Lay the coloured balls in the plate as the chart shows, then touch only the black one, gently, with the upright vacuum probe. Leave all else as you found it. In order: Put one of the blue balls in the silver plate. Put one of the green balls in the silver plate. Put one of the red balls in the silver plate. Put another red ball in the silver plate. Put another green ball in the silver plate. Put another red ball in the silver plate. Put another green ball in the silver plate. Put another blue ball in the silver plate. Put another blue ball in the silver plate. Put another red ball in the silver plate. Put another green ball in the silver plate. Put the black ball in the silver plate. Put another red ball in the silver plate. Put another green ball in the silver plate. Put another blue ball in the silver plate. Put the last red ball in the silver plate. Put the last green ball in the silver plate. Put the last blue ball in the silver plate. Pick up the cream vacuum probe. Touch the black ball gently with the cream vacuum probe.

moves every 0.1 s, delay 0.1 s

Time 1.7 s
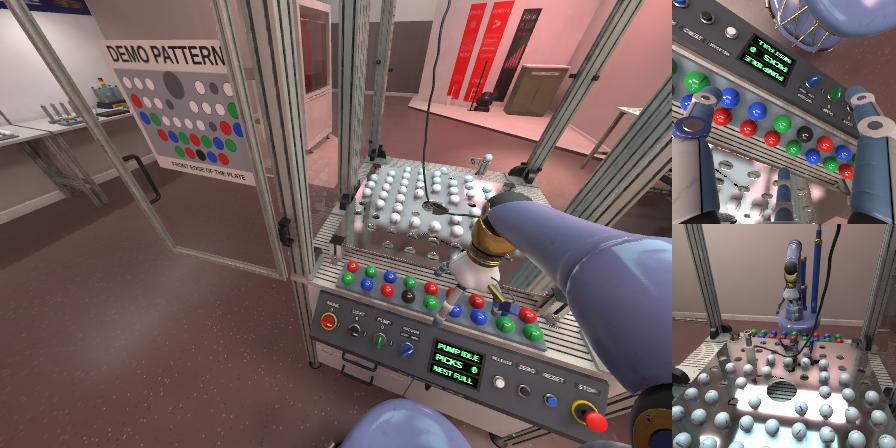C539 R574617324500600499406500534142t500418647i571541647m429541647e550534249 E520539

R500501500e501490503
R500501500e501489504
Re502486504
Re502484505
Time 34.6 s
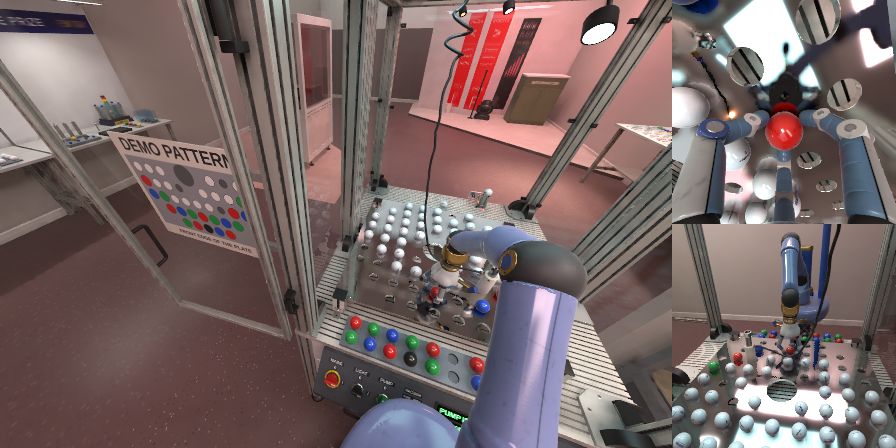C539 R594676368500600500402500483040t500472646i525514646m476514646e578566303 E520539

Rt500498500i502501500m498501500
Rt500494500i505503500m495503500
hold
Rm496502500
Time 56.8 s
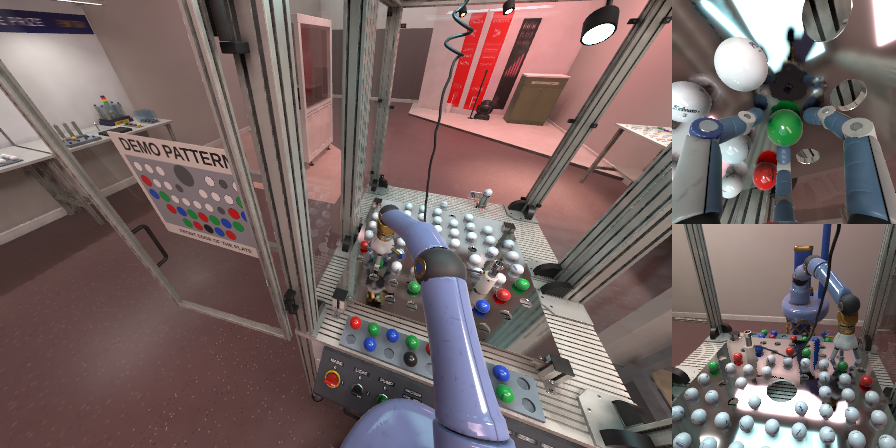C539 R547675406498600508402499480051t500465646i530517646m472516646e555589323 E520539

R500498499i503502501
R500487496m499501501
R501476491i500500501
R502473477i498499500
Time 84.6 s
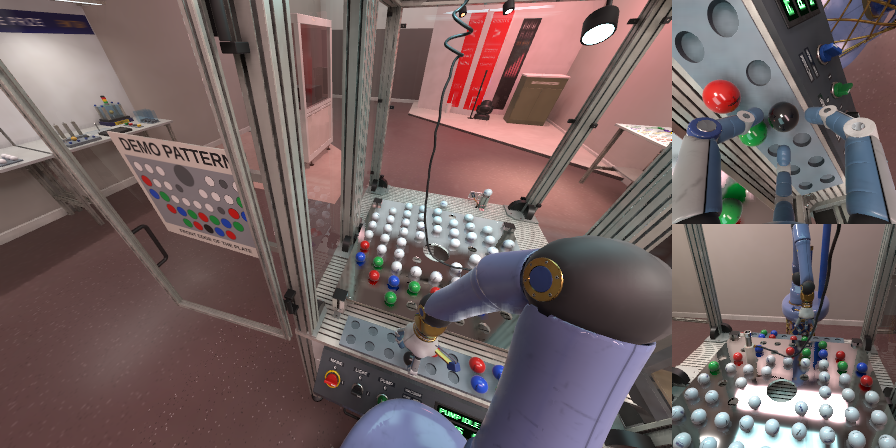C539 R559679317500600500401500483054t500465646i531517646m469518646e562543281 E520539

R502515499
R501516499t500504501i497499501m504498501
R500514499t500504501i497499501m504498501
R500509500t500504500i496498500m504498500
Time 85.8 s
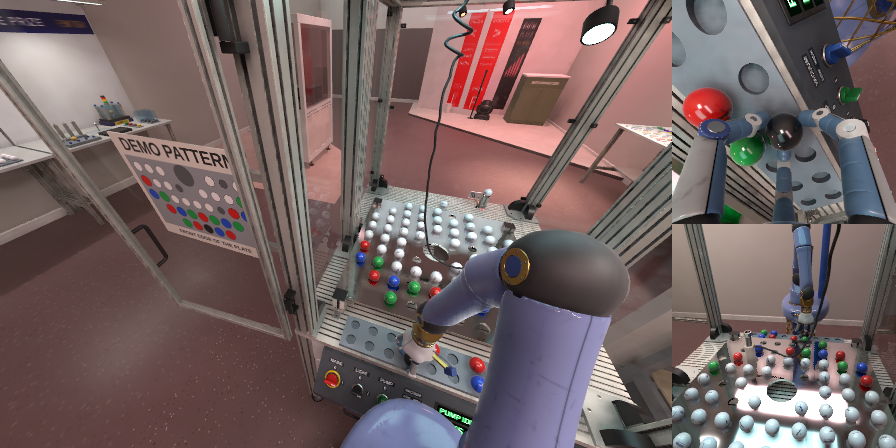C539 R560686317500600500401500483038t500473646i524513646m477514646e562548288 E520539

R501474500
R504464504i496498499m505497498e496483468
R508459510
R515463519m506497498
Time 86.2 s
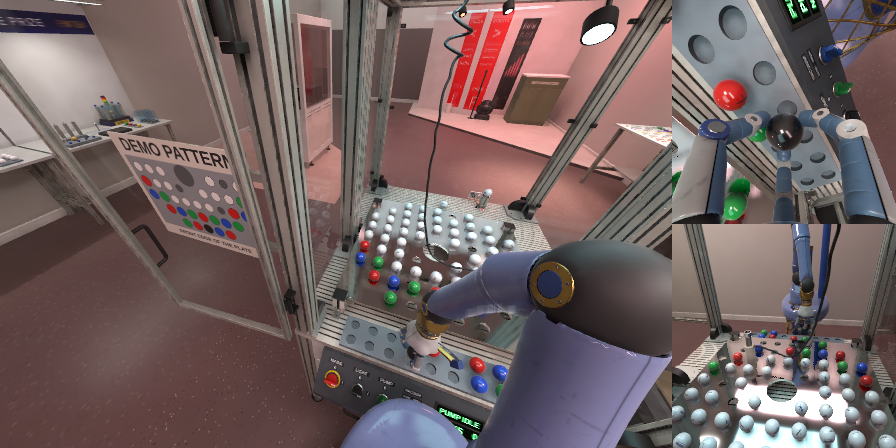C539 R561674319500600501401500483038t500473647i524514646m476514647e562542279 E520539

R523471528t500504498
R528482535m505497498
R530491537
R532499537t500504499i494497498m506496498
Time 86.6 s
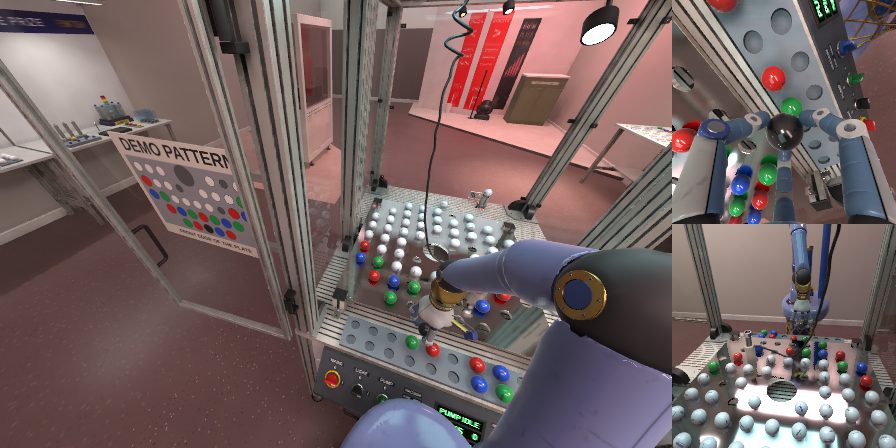C539 R571664331500600500401500483038t500474646i524514646m477514647e564541274 E520539

R532504537t500506498i492496497m508495497
R529511535m508494497
R524517530
R516521520
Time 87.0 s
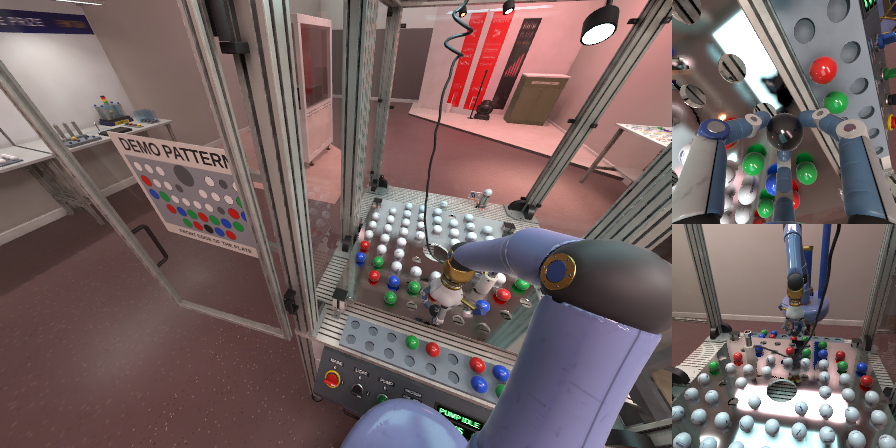C539 R584667346499600499402499483038t500474646i524514646m477513646e572548285 E520539

R508521511
R503517504
R501512501
R500507500t500505498i495497498m507496497
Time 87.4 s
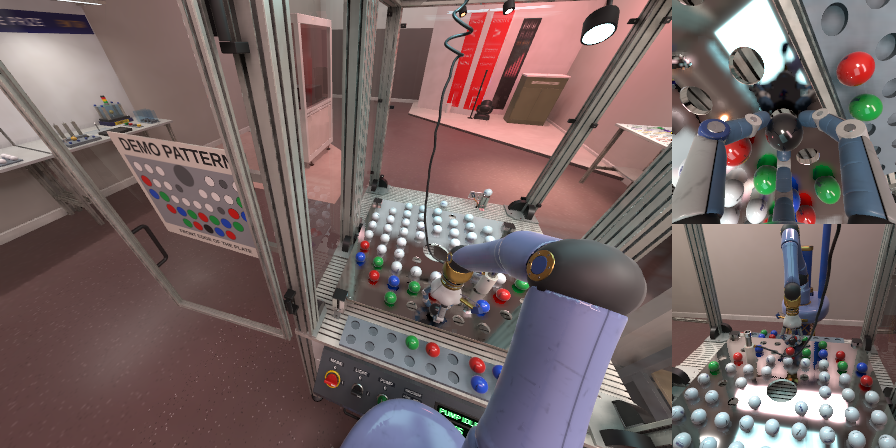C539 R587675350499600500402499483038t500474646i523514646m477513646e577555292 E520539

Rt500504499i496497499m506497498
hold
Rt500505499i494497498m507496498
Rt500505499i495497498m505496498
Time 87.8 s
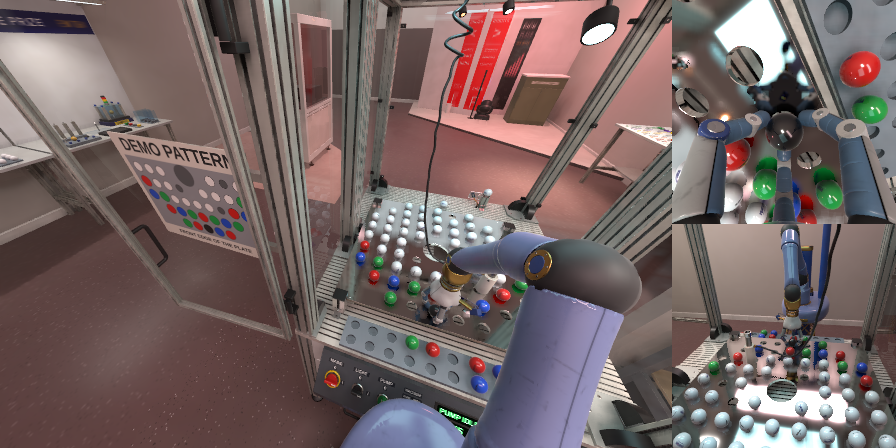C539 R587676350500600500401500483038t500473646i524513646m477514646e577556293 E520539

Rt500501499i498499499m502499499
Rt500499500i501500500m499500500
Rt500498500i501501500m499501500
Rt500498500i502501500m498501500
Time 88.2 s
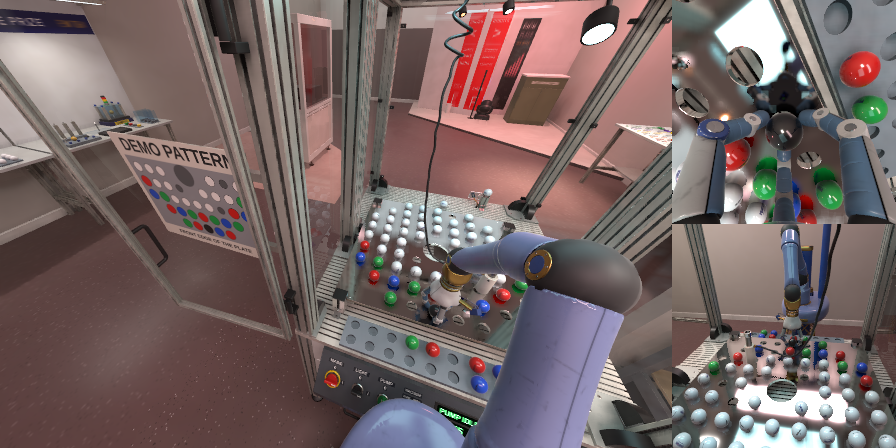C539 R587676350500600500401500483040t500472646i525514646m476514646e577556293 E520539

Rt500498500i502502500m498501500
Rt500495500i505503500m494503500
Rt500495500i505503500
Rt500495500
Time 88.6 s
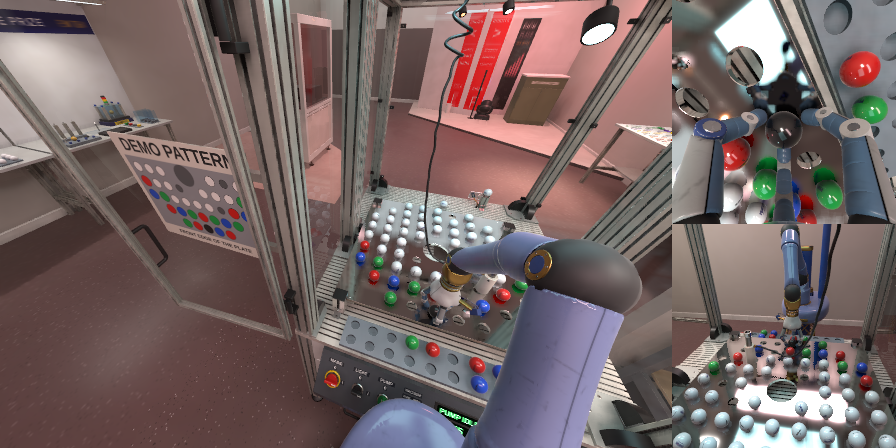C539 R587676350500600500401500483048t500468647i528516646m473516646e577556293 E520539

hold
R500498500m499501500
R499489499i501501501
R499478496
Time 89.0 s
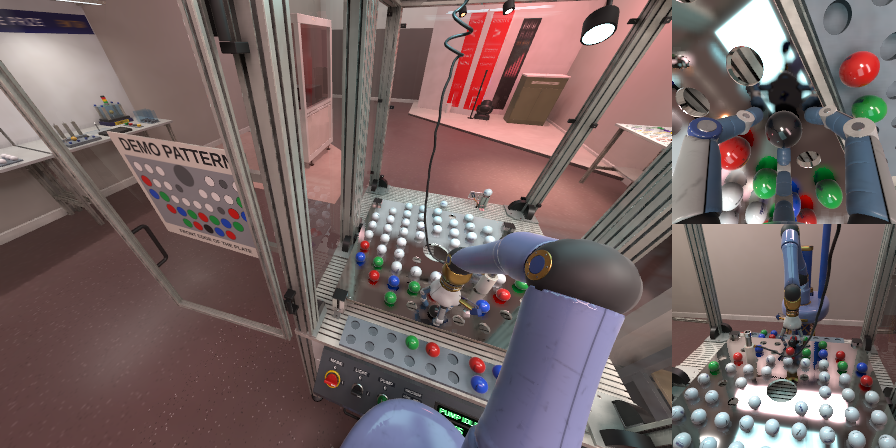C539 R587675350500600500401500483054t500465647i531517646m470517646e577555293 E520539

R495473485
R491474473
R488483463
R487494458
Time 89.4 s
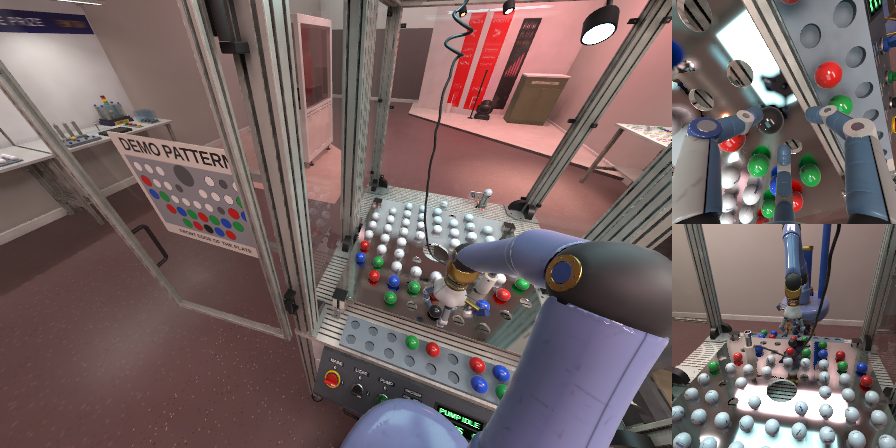C539 R584664342500600501401500483055t500464647i531518647m469518646e573548284 E520539

R487509460
R489521465
R493528476
R496530487499500500500
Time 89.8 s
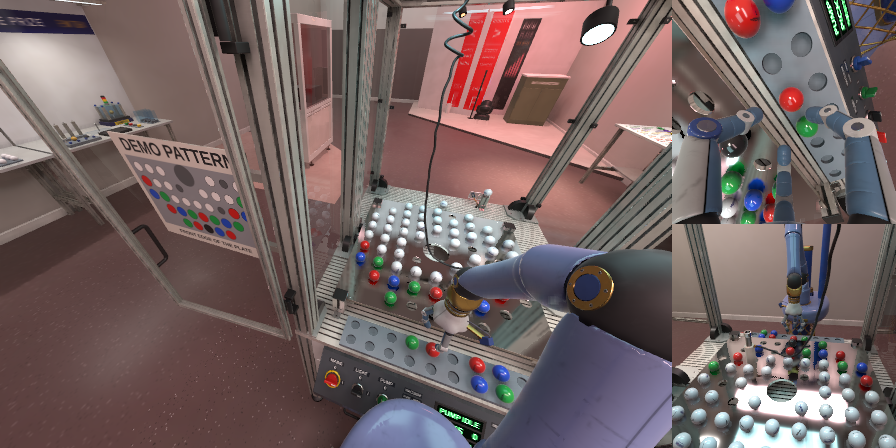C539 R579670326500600501401500483055t500464647i531518647m469518646e569543276 E520539

R498524495
R499516499
R500508500
hold
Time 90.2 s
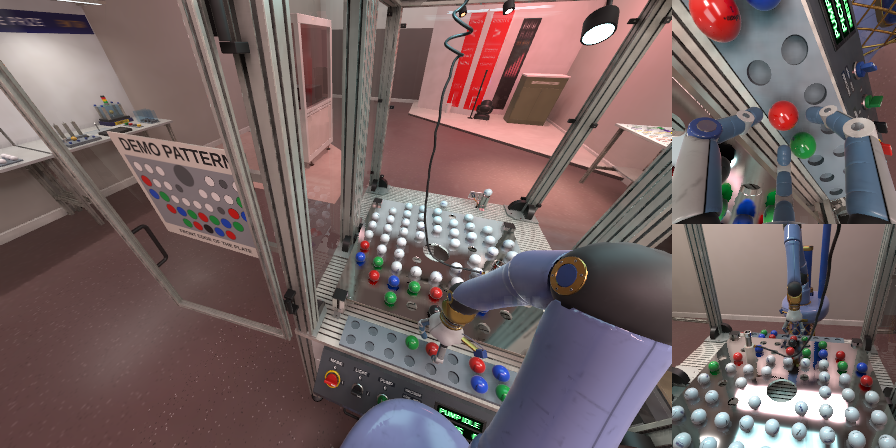C539 R579679324500600500401500483055t500464647i531518647m469518646e572546282 E520539

hold
hold
R500508499t500505500i495497500m504497500
R501516499
R501517500t500505500i495497500
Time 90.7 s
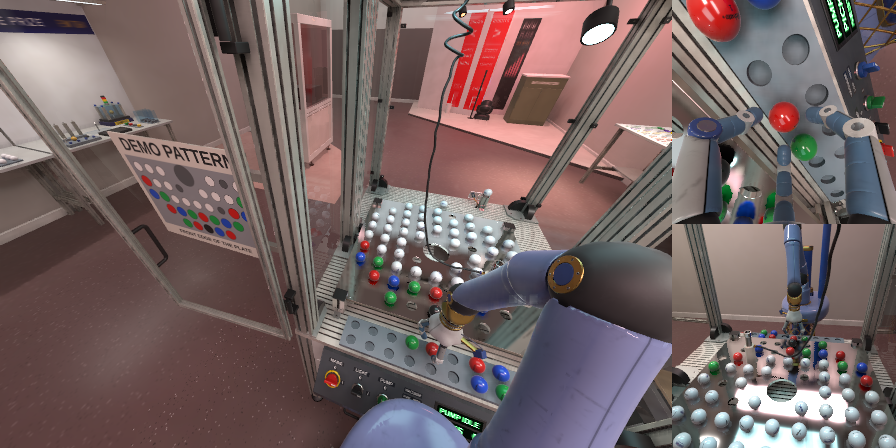C539 R579680324500600500401500483054t500465647i531518647m470517646e573547284 E520539

R501514500t500505500i495497500m504498500
R500509500t500501500i498499499m502499500
R500504500t500505499i493496498m506497498
Rt500501500i499499500m501500500
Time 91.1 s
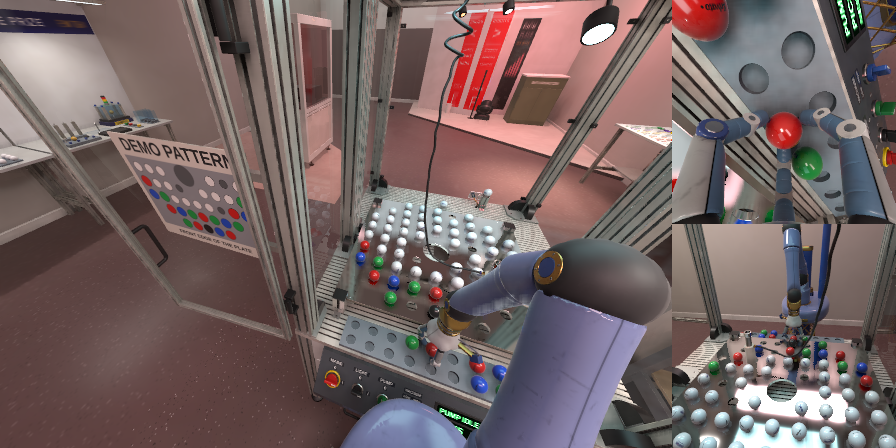C539 R579687324500600500401500483042t500471647i525514647m475514646e574551288 E520539

Rt500503499i495497499m504498499
Rt500506498i491495497m508496498
Rt500509497i488493495m511494496
R500498500
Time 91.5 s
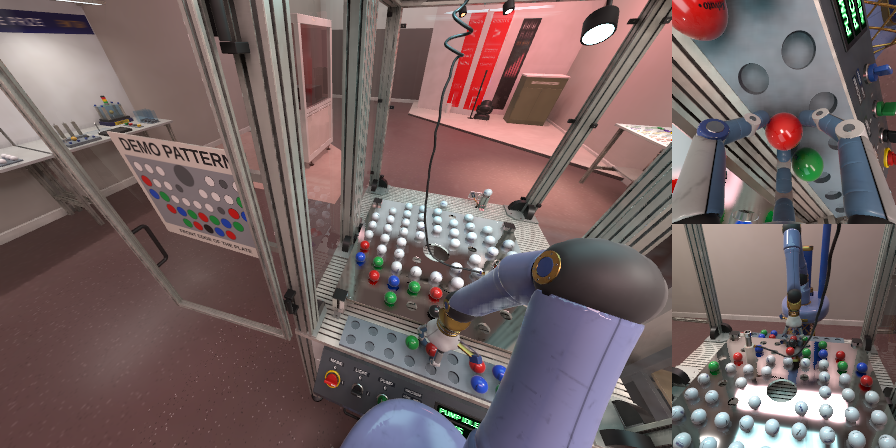C539 R579687324500600500401500483039t500473646i523514647m476514646e574551288 E520539

R500495500t500507498i490494496
R500485500m509495497
R500473501t500506498i491495497m508495497
R498462505m508496497
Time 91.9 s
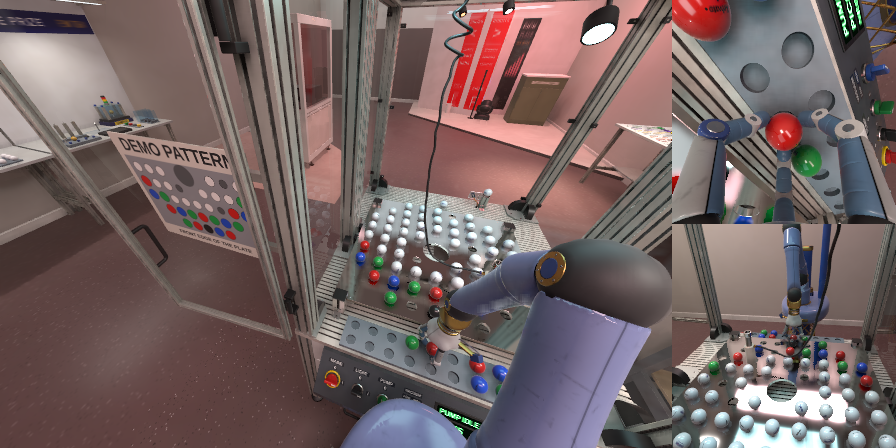C539 R579684324500600500401500483038t500473646i523513646m476513646e573549286 E520539

R496457513i492496497
R492462525m507496497
R489471536t500505498
R487485545
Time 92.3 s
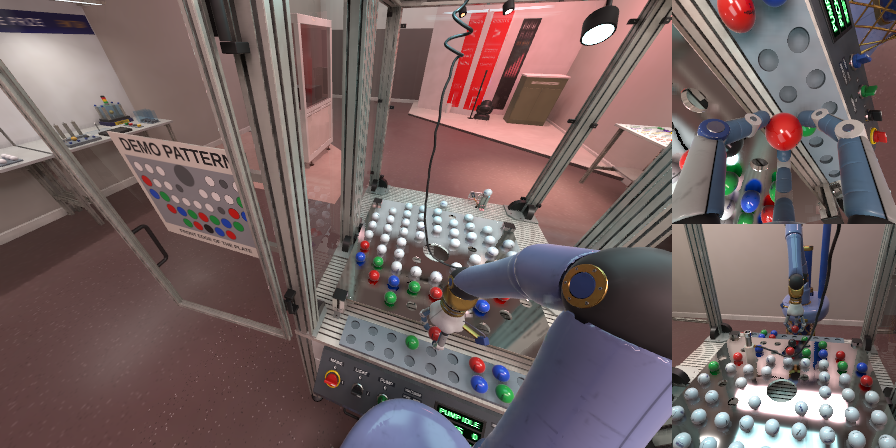C539 R577667330500600500401501483038t500473646i523513646m476513646e569543277 E520539

R486497548
R486508546e499520534
R488516540t500507498i490494496m509496497
R492521527m510495497
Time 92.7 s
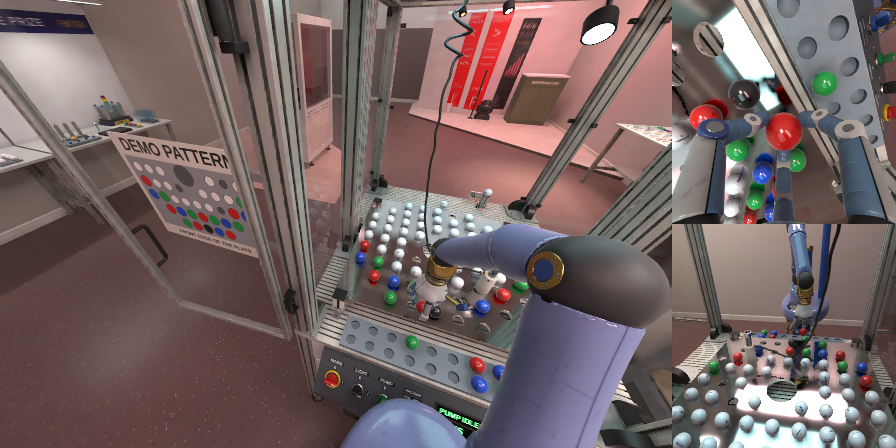C539 R571665349500600499401500483038t500473646i523513646m476513646e568549288 E520539

R496522514t500508498
R499519505
R500514501t500507497m509496496
R500507500t500506498i492495497m508496497
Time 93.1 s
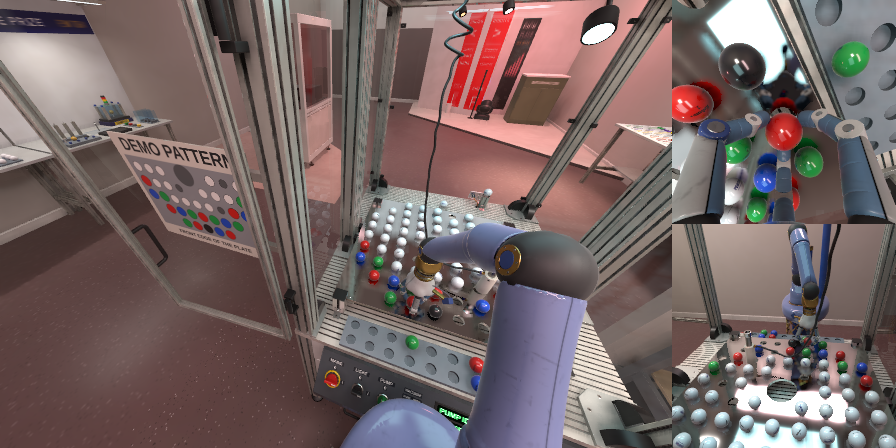C539 R569674357500600499401500483037t500473646i523513646m476513646e569556297 E520539

Rt500505498i493496497m507497497
hold
Ri492496497
Rt500504499i494497498m505497498
Rt500501500i498499500m502499500
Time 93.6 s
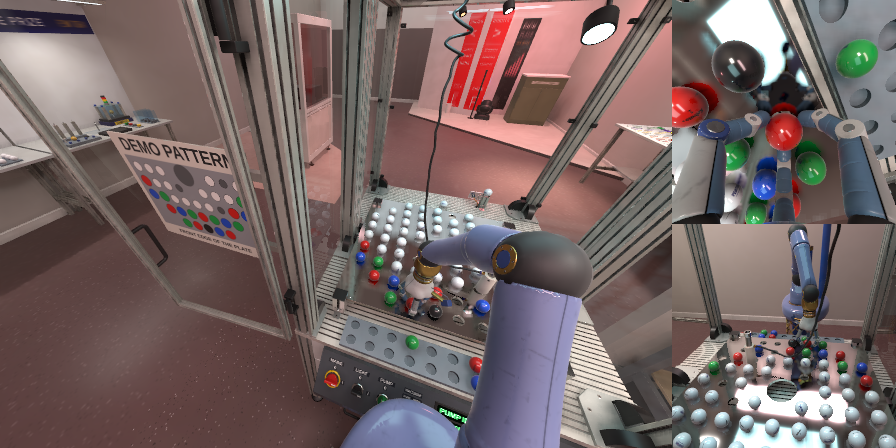C539 R569676357500600500401500483038t500473646i523513646m476514646e569556298 E520539

Rt500499500i501500500m499500500
Rt500499500i501501500m499501500
Rt500498500i502501500m499501500
Rt500498500i502501500m498501500
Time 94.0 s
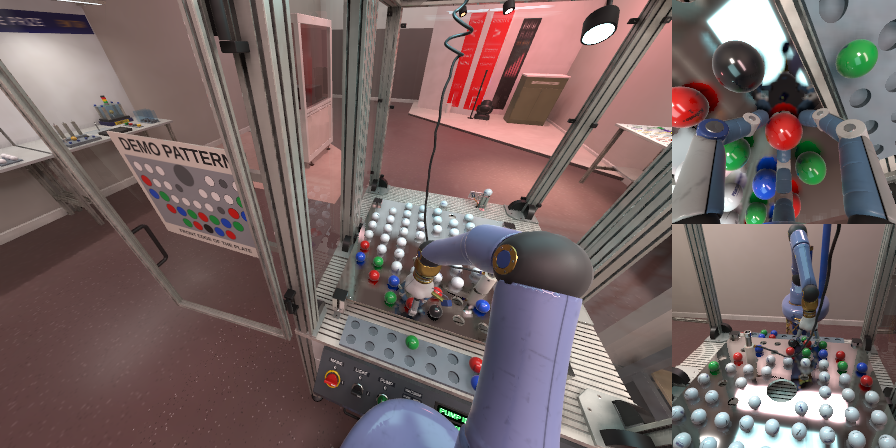C539 R569676357500600500401500483042t500471647i524514646m475514646e569556298 E520539

Rt500495500i506503500m495503500
Rt500495500i507504500
Ri507504500
Rt500498500i506503500
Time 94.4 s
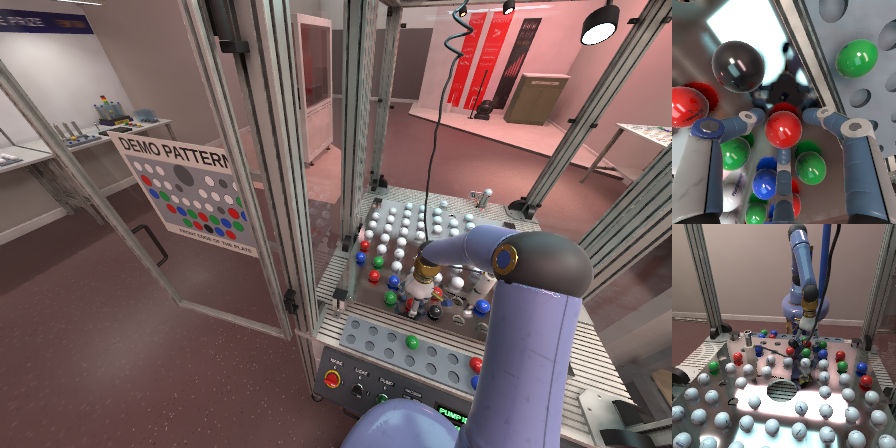C539 R569676357500600500401500483052t500466647i530517646m471517646e569556298 E520539

R500498500t500499500i504502500
R500489499
R500478496i499499500
R497473484i497499500
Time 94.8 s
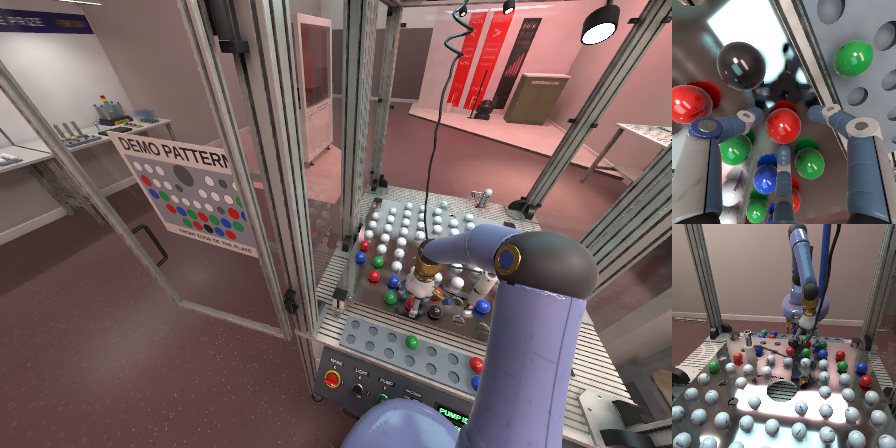C539 R569672357500600500401500483057t500465647i534519646m470517646e569555297 E520539

R495474472
R493483462i498499500
R492495457
R491509457
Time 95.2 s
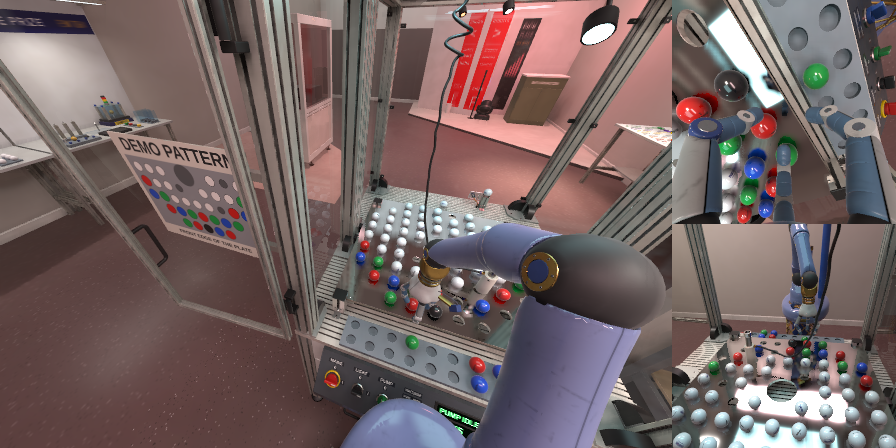C539 R567664344500600501401501483055t500465647i531518646m470517646e566546285 E520539

R493520462
R495528475
R497530487
R499525495
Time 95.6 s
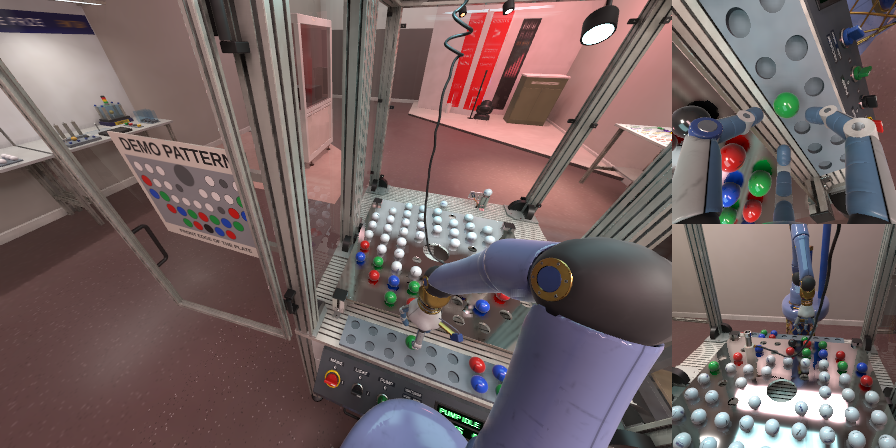C539 R564673330500600500401500483055t500465647i531518646m470517646e564544281 E520539

R500516499
R500507500
R500502500
hold
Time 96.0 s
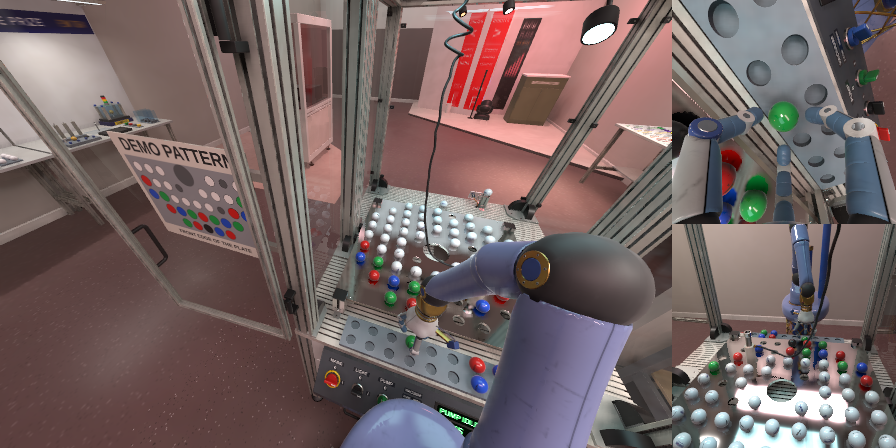C539 R564679329500600500401500483054t500465647i531518646m470517646e565547286 E520539

hold
R501508500t500505500i496498500m504498500
R501516499
R501517499t500505500i496498500
R500513499t500505500i496498500m504498500
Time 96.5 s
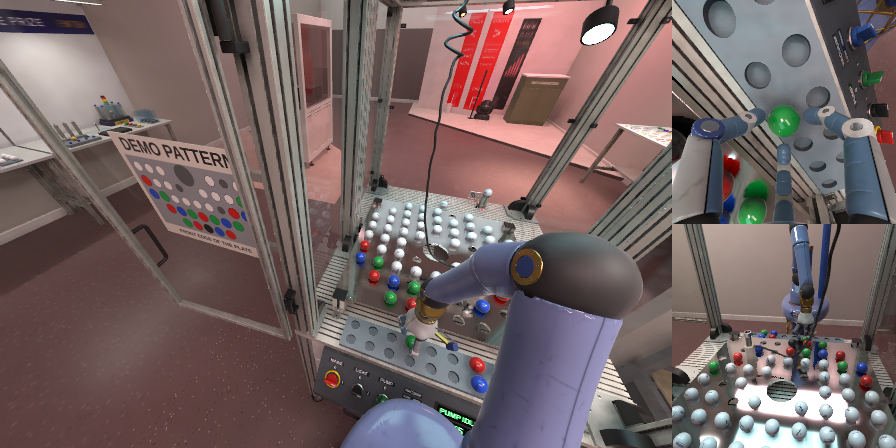C539 R564683329500600500401500483047t500469647i528516646m473516646e566550290 E520539

R500508500i496498500m504498500
R500504500t500501500i499499500m501500500
Rt500503499i497498499m503498499
Rt500506497i493496497m507496497
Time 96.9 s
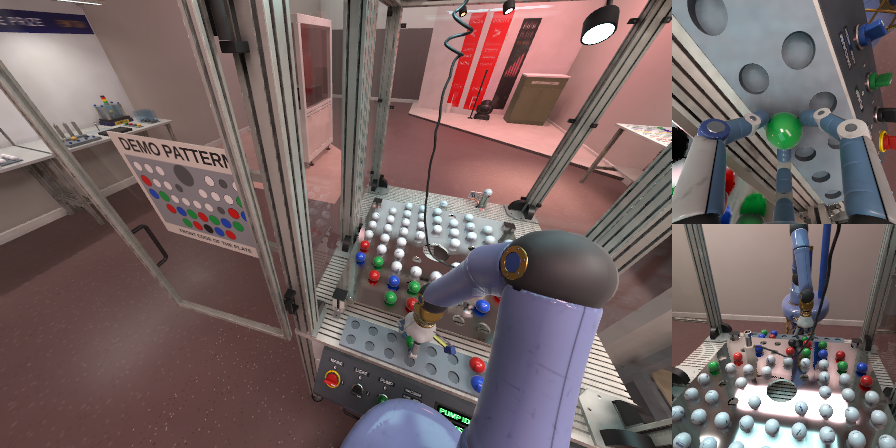C539 R564686329500600500401500483041t500472647i525515646m475515646e566551292 E520539

Rt500509497i491495496m510494496
hold
R500499500t500507498
R500495500
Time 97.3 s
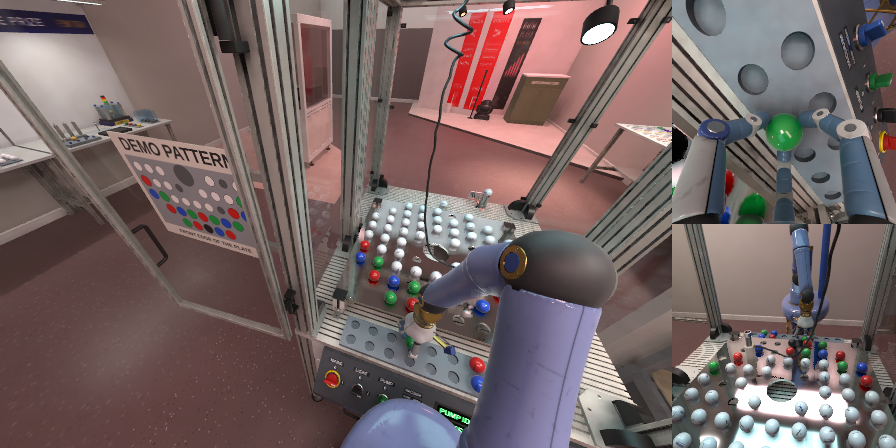C539 R564687329500600500401500483038t500474646i523514645m476514646e566551292 E520539

R500483500
R501471500
R505459503
R510453507
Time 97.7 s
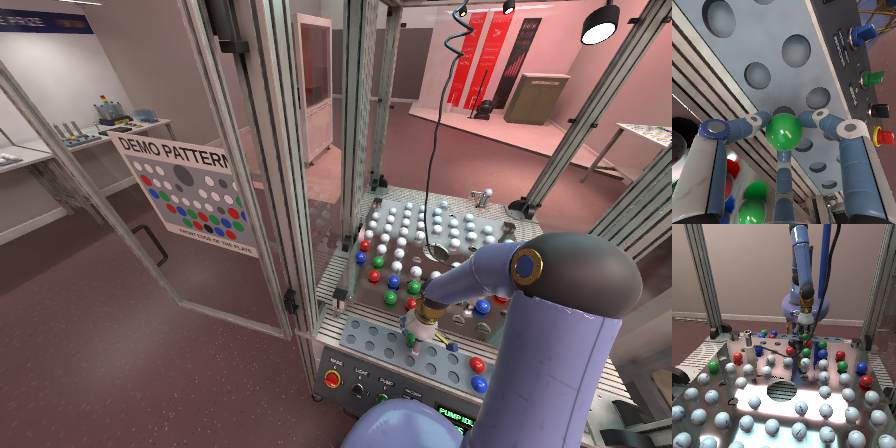C539 R564680329500600500401500483038t500474646i523514645m476514646e566547287 E520539

R521456514
R531465521
R539479527
R543490530
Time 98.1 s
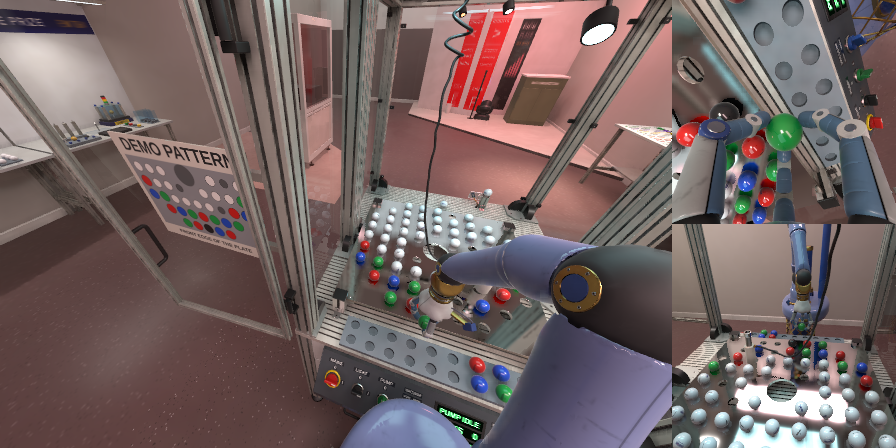C539 R573662335500600500401500483038t500474646i523514645m476514646e567542277 E520539

R545497531
R546499531
R545502530e520521522
R545506530
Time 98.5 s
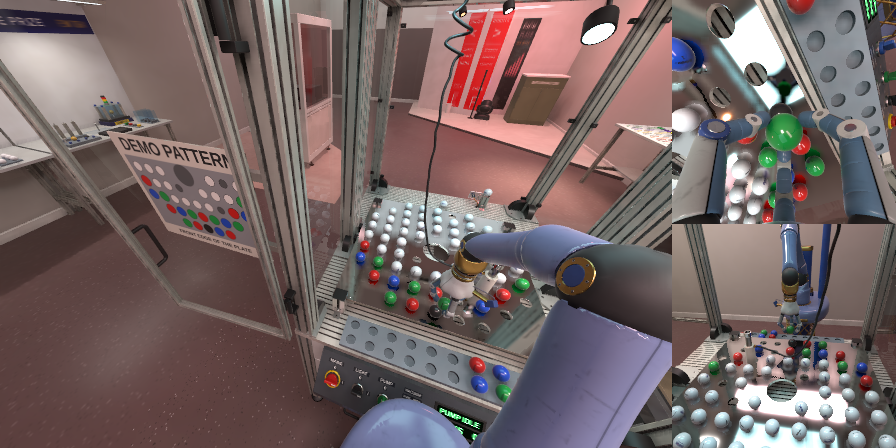C539 R591659348500600499401499483038t500474646i523514645m476514646e576549284 E520539

R540515528
R535525524
R523529516
R511527508
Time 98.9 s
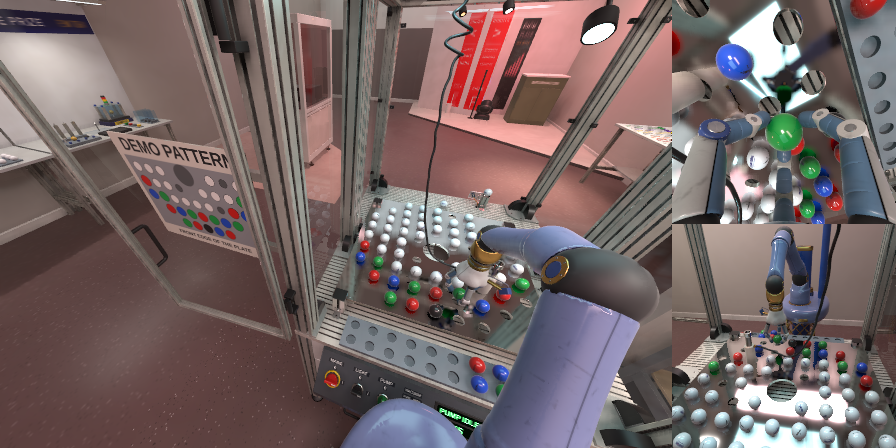C539 R608665360499600499401499483038t500474646i523514645m476514646e585561294 E520539

R503521502
R500516500
R500509500
hold
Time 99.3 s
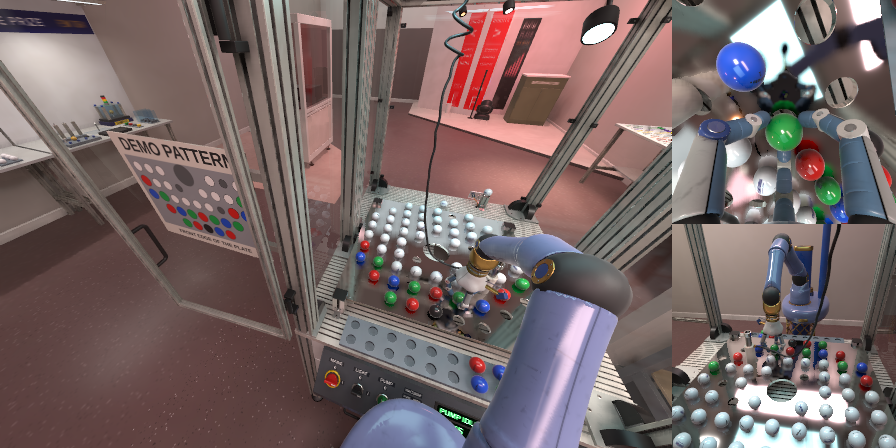C539 R611675362500600500401500483038t500474646i523514645m476514646e589567298 E520539

hold
hold
Rt500503499i496498499m504497499
Rt500499500i499500500m501500500
Ri501500500m499500500
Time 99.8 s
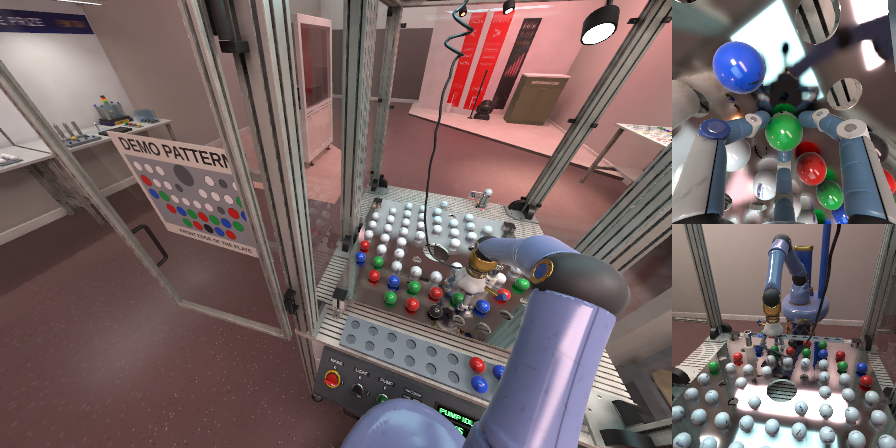C539 R611676362500600500401500483038t500473646i523514645m476514646e589567298 E520539

Rt500499500i501501500m499501500
Rt500498500i502501500m498501500
Rt500497500i502502500m498502500
Rt500494500i505503500m496503500
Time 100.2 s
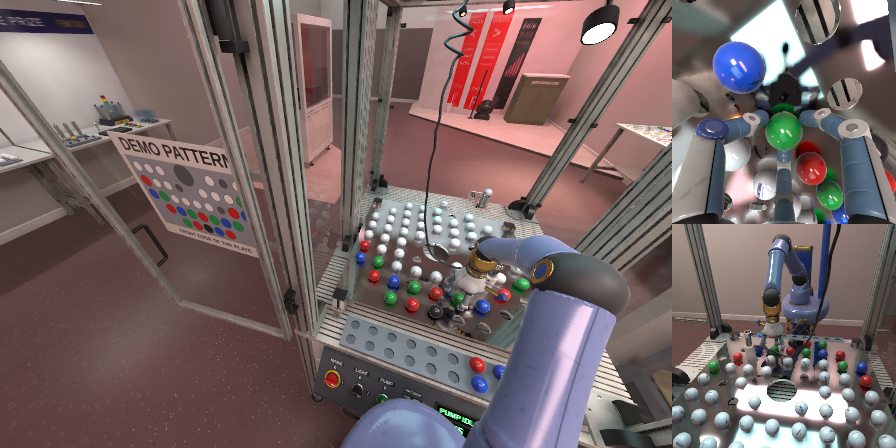C539 R611676362500600500401500483043t500471646i525515646m474515646e589567298 E520539

Rt500494500m496502500
Ri504502501
hold
R500493498
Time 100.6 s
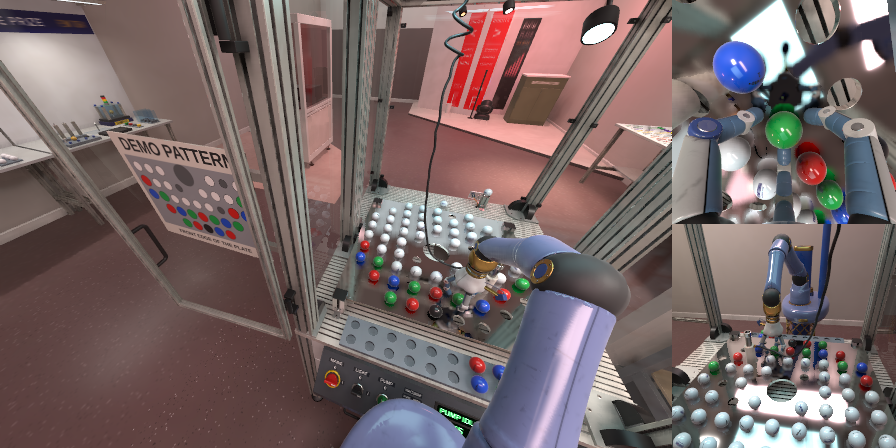C539 R611676362500600500401500483054t500465646i530518646m470517646e589567298 E520539

R499480496
R498472485
R496473469
R495480456
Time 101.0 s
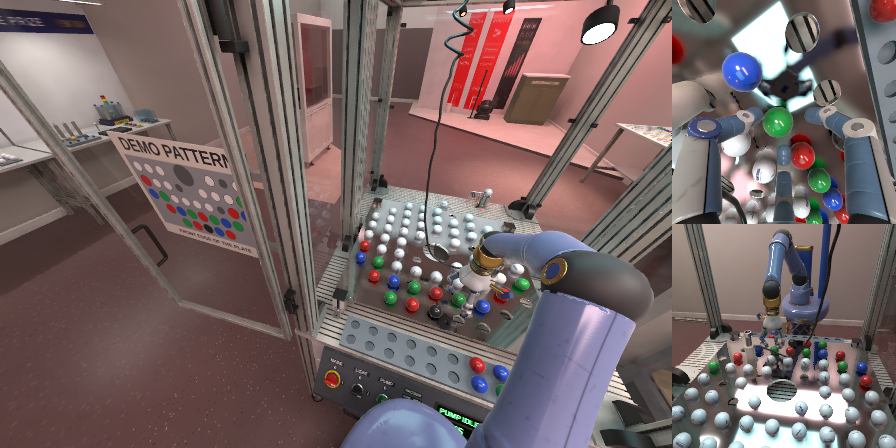C539 R611667357500600500401500483055t500464646i530518647m470518646e587562294 E520539

R493489449
R493496447
R493499446
R493500446
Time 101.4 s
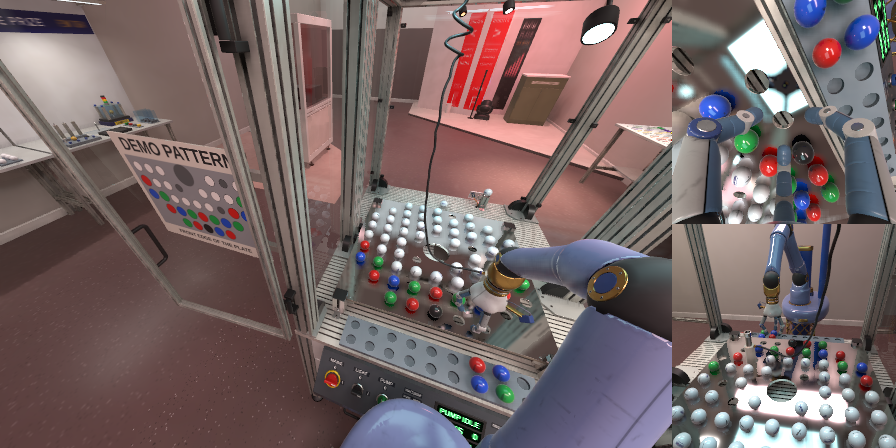C539 R608663336500600501401501483055t500464646i530518647m470518646e582549280 E520539

R493501446
R493505447
R493512448
R495521457
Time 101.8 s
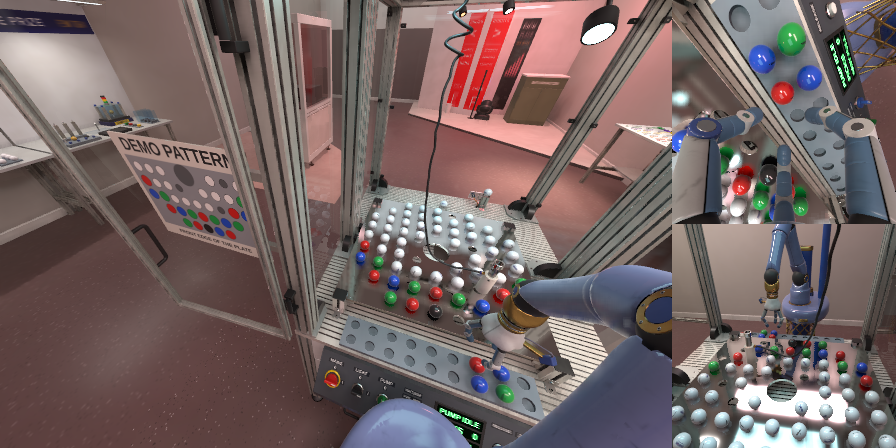C539 R605664313500600501401500483055t500464646i530518647m470518646e577542267 E520539

R496530470
R498531483
R499525493
R500515498
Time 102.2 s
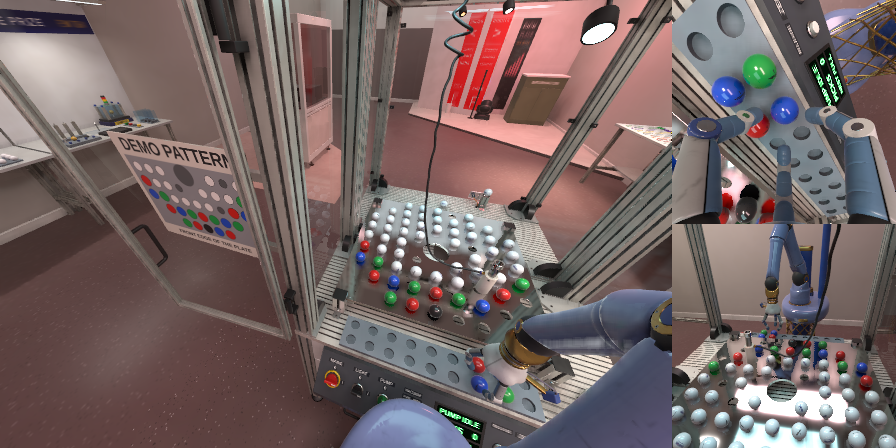C539 R603676302500600500401500483055t500464646i530518647m470518646e580543266 E520539

hold
hold
hold
R500508500t500505500i496497500m504498500
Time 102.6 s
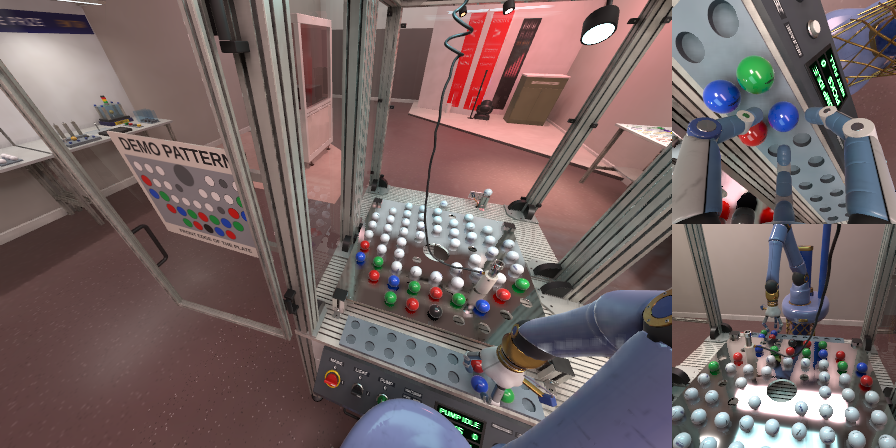C539 R603679301500600500401500483055t500464646i530518647m470518646e582544269 E520539

R501516499
R501517499i496497500
R500513500t500504500i496498500m504498500
R500509500t500504500i496498500m504498500
